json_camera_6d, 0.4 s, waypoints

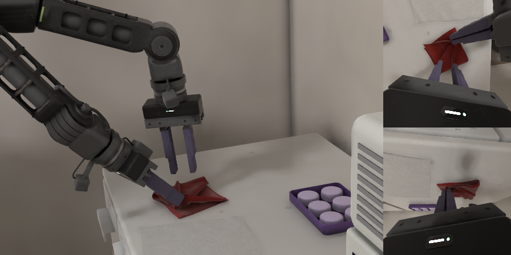R -33 135 1240, 69 56 47, -48 -13 87, 2. L -17 78 1299, 15 92 35, -97 8 21, 28. Camera 1413, -7 -94 -33
{"right": {"position": [-0.033, 0.135, 1.240], "rotation": [-0.539, 0.822, -0.182, -0.484, -0.126, 0.866], "gripper": 0.002}, "left": {"position": [-0.017, 0.078, 1.299], "rotation": [-0.165, 0.378, -0.911, -0.974, 0.082, 0.210], "gripper": 0.028}}

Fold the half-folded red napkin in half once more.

{"right": {"position": [-0.033, 0.136, 1.240], "rotation": [-0.539, 0.822, -0.182, -0.484, -0.126, 0.866], "gripper": 0.004}, "left": {"position": [-0.032, 0.109, 1.320], "rotation": [0.008, 0.352, -0.936, -0.993, 0.113, 0.034], "gripper": 0.028}}
